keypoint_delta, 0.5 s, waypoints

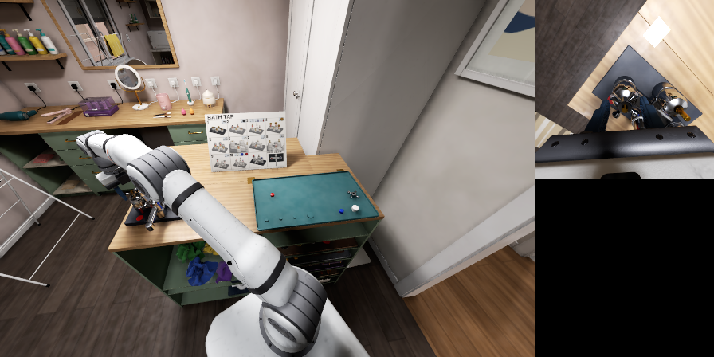R -538 532 494, 1 100 -1, 59 0 81, 49. Base. Head -31 43. Camera 657, 0 68 74, 100 0 0

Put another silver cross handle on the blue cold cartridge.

R508472501497501497502501504 B500500500 E501500
